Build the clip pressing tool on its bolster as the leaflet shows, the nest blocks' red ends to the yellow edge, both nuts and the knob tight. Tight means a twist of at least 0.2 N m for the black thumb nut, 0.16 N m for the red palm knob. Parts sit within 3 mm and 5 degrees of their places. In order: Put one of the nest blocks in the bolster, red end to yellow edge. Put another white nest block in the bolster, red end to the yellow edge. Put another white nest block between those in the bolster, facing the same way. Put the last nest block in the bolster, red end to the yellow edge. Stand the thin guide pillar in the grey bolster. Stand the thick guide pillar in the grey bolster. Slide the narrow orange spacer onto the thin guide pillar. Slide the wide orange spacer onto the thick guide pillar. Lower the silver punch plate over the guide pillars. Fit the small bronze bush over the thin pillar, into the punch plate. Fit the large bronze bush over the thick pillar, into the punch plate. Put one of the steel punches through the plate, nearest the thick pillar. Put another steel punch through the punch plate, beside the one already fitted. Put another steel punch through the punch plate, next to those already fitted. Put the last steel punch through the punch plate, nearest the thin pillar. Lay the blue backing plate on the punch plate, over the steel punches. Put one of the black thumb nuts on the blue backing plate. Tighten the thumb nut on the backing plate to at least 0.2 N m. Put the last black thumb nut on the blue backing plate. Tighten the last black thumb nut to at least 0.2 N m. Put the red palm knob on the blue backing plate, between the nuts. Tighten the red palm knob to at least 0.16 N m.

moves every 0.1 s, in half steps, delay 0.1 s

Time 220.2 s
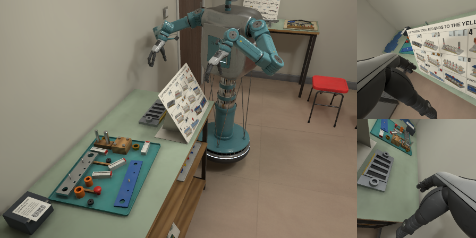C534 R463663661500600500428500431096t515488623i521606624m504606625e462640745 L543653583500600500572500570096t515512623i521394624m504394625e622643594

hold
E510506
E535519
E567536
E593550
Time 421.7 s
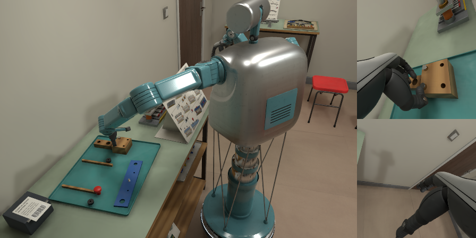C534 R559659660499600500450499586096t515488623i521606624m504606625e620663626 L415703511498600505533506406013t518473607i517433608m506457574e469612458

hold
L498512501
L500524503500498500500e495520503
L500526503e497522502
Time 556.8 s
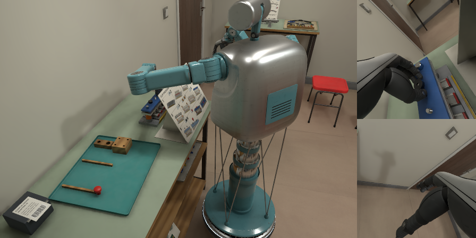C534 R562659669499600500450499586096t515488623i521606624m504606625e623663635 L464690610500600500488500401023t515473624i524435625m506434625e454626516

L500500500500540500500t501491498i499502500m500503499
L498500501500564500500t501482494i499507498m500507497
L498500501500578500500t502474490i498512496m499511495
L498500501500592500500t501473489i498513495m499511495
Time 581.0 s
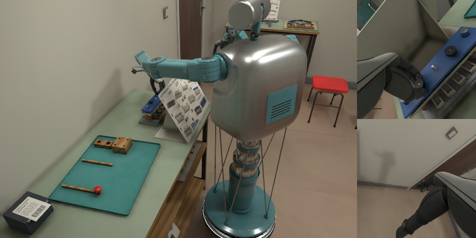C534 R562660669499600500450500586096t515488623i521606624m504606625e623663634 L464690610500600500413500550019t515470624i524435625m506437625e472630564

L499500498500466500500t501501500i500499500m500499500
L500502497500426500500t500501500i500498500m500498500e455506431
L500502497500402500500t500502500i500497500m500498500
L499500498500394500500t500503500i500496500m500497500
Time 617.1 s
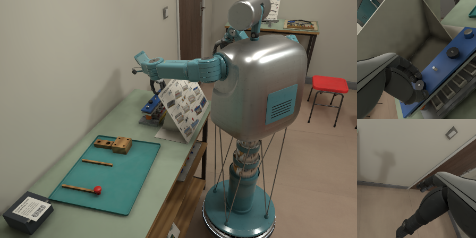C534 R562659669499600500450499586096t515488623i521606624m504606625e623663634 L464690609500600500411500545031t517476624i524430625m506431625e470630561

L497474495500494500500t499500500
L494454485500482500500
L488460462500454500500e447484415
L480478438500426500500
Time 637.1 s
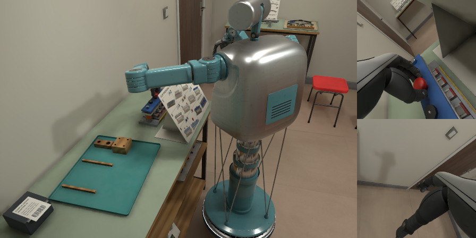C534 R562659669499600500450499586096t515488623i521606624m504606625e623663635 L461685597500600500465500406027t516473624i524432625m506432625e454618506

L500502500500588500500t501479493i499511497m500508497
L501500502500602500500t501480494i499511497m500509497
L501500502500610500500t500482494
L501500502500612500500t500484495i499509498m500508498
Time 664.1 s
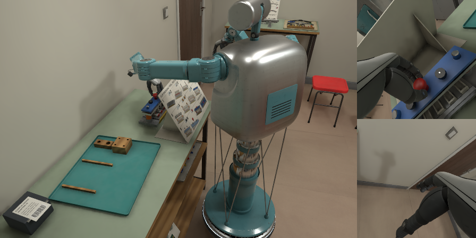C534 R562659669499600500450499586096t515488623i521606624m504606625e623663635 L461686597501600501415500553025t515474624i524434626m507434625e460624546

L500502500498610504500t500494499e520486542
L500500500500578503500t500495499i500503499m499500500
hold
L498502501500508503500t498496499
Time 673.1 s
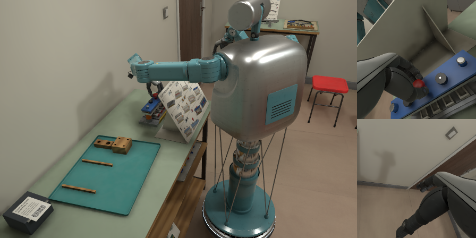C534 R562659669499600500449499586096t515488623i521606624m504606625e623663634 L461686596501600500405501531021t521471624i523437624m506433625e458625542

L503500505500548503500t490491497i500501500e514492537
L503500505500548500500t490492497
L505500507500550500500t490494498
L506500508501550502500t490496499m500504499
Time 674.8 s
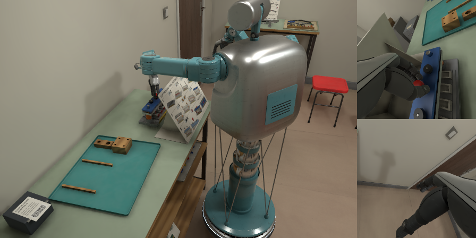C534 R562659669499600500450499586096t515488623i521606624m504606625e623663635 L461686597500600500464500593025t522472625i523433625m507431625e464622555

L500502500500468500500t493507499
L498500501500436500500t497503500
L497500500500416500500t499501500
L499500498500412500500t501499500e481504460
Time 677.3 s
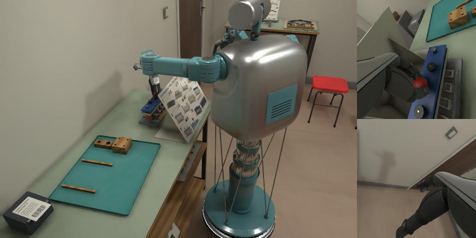C534 R562660669499600500450500586096t515488623i521606624m504606625e623663634 L461686597500600500458500591022t522472624i524434625m505436625e464622555

Lt488489496i499506498m501503498
Lt489491498i500505499m501502499
Lm501503499
Lt493491498
L501502502500500500500t499496499i499502499m500501499
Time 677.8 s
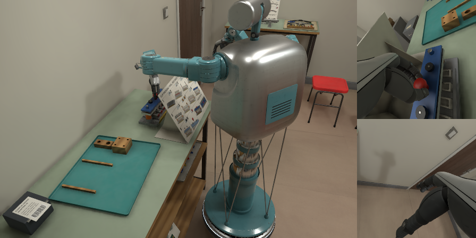C534 R562659669499600500450499586096t515488623i521606624m504606625e623663634 L461686597500600500465500594024t519474624i524434626m506435625e464622555

L501502502500498500500t501500500i499499500m499500500
L500502500500496500500t501501500i499499500m500499500
L500502500500496500500t500502500i500498500m500498500
L500500500500496500500t500502500i500497500m500497500
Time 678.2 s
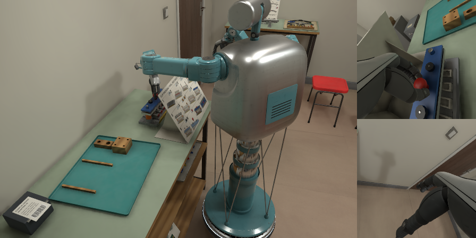C534 R562659669499600500450499586096t515488623i521606624m504606625e623663634 L461686597500600500462500593027t520475624i523433626m506434625e465622556

L501500502500496500500t499505500i500494500m500493500
Lt497505500
Lt496503500
hold
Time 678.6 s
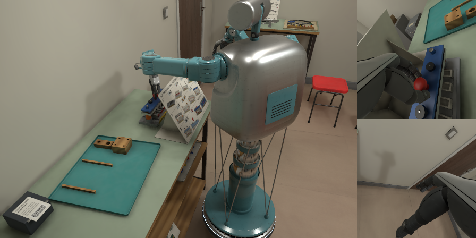C534 R562659669499600500450500586096t515488623i521606624m504606625e623663634 L461686597500600500461500592038t519480624i524427626m506427625e465622556

Lt498500500
L500496500
L500478500t499500500m501499501e497480500
L502458499e494464495
L500442490e488458484
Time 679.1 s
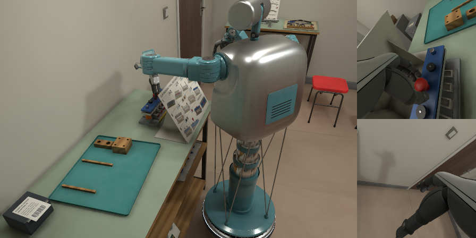C534 R562660669499600500450500586096t515488623i521606624m504606625e623663634 L461685597500600500461500592039t516480624i524426626m506426625e464621556

L499434478e485446476
L500432458e480436458
L501436443e476446439
L501442436e477458433
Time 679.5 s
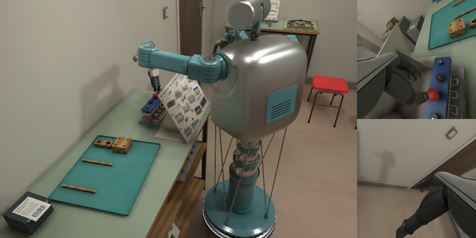C534 R562659669499600500449499586096t515488623i521606624m504606625e623663635 L461671593500600500461500592039t515480624i524426626m507426626e461609550

L499446440e483460438
L498456450e487472450
L500468463e494482460
L500484480
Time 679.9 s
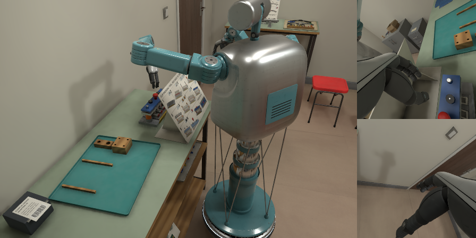C534 R562660669499600500450500586096t515488623i521606624m504606625e623663634 L461659579500600501461499592039t515480624i524426626m507426626e457600535

L498494494
hold
hold
hold
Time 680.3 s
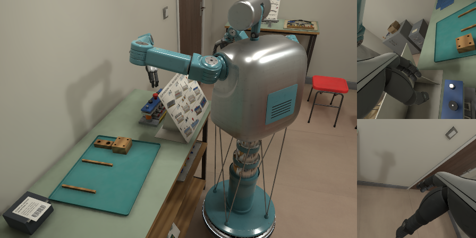C534 R562659669499600500450500586096t515488623i521606624m504606625e623663635 L461657578500600500461500592039t515480624i524426626m507426626e457600534

hold
hold
hold
hold
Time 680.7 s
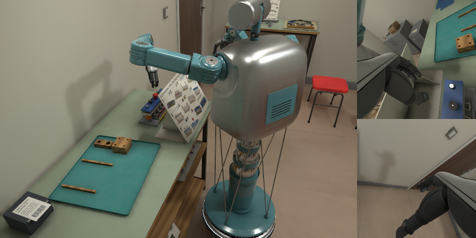C534 R562659669499600500450499586096t515488623i521606624m504606625e623663635 L461657578500600500461500592039t515480624i524426626m507426626e457600534

hold
hold
hold
hold
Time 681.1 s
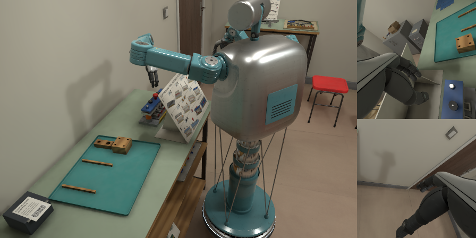C534 R562659669499600500450499586096t515488623i521606624m504606625e623663634 L461657578500600500461500592039t515480624i524426626m507426626e457600534

done
